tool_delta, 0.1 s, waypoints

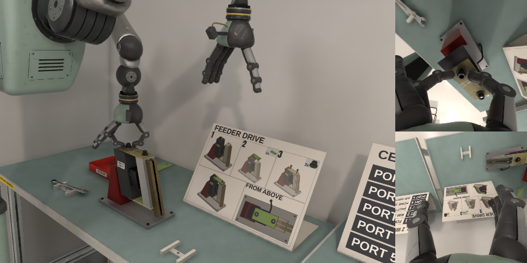R 95 127 904, 0 100 0, -71 0 70, 126, tips 0 -75 145, 23 74 147, 0 74 147, -23 74 147. L -204 388 1111, 0 100 0, 99 0 17, 22, tips 0 21 129, 23 -102 129, 0 -19 131, -23 -102 130. Base. Camera 598, 2 28 96, 100 -6 0

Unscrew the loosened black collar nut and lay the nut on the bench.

R500500499500500500500 L500501499499500573501t500500500i500500500m500500500r500500500 B500500500
